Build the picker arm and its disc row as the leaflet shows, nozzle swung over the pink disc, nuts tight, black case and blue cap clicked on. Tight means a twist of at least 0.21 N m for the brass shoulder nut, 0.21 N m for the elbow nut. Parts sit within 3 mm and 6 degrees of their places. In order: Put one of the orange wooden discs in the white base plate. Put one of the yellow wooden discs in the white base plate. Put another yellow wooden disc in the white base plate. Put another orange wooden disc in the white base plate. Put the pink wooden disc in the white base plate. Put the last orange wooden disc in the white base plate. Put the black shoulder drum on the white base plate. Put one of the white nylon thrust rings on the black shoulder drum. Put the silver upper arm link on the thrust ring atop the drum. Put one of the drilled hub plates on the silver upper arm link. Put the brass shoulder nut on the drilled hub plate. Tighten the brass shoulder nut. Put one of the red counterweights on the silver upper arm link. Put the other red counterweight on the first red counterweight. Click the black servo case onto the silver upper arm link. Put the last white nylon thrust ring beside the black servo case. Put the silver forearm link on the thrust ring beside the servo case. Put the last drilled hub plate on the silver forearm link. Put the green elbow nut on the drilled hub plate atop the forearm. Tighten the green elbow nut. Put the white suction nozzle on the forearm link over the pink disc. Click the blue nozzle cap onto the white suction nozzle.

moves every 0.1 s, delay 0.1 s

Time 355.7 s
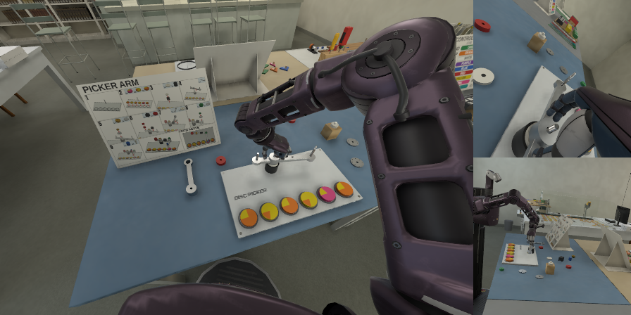C550 R531603339502600501599498511045t512510605i520568606m506568605r491533555l482533549e546520300

R519461501500496500500l501500501e506465481
R534465502500492500500e521469479
R546475503500488500500e541481479
R554485504500484500500t501499500
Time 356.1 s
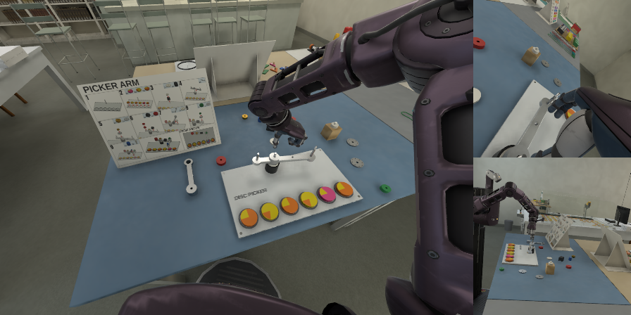C550 R541589340502600501598498519059t512504605i520575606m506575605r491533556l482533550e551508293

R557492505499481500500l500499500
R557495504499480500500
R556497504500480500500e557511473
R555498505501480500500e563523470
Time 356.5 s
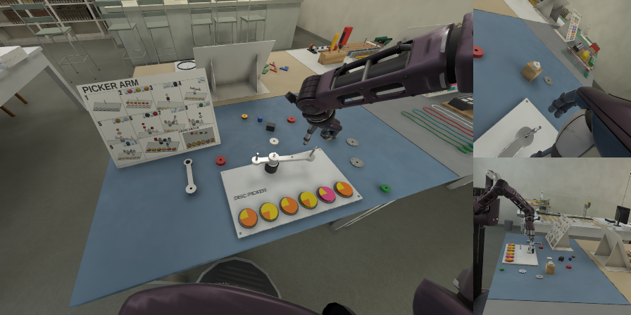C550 R564586343501600501590499544060t513503605i520576606m506575605r491533556l482533550e571506285

R557500505500480500500e563533467
R557501505500480500500e556538466
R557504504500480500500e548541466
R556508504500480500500e539542469
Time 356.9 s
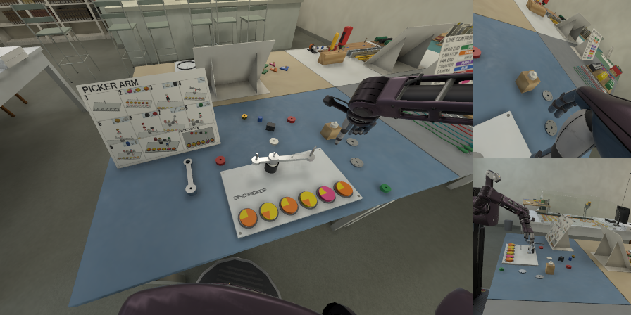C550 R584586345500600500576500565060t513503605i520576606m506576605r491533556l482532550e595517272

R554514505501480499500e530542473
R551522505501480499500e521538480
R546531504500480500500
R535538503500480500500
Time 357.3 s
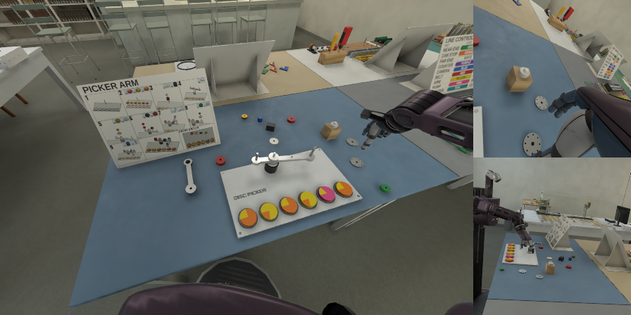C550 R607592347500600500554500584060t513503605i520576606m506576605r491533556l482532550e608534262

R523542502500481500500
R513539502501484500500
R505532501501489500500
R500520501501494500500
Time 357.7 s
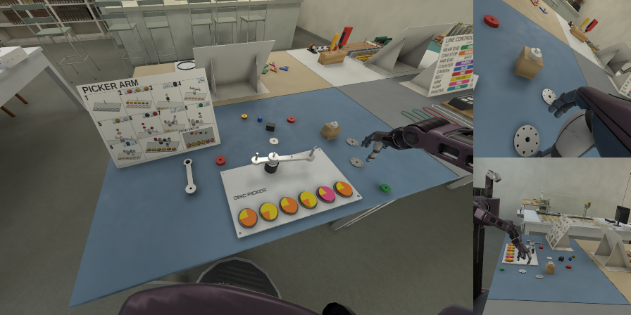C550 R619609348500600500529500596060t513503605i520576606m506576605r491533556l482532550e610544262

R498509500
hold
hold
hold
Rm500499500
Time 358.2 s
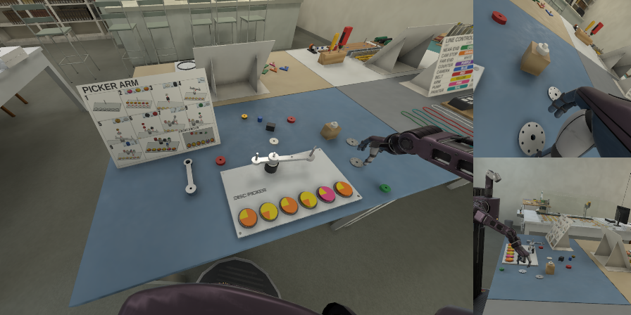C550 R619613349500600500526500597060t513503605i520576606m506576605r491533556l482532550e610547263

Rt500497500i498504500m499490499
Rt500492500i496509500m498471485
Rt500489499i495512499m499466469
Rt500490498i495508498m501474465
Rm501489476
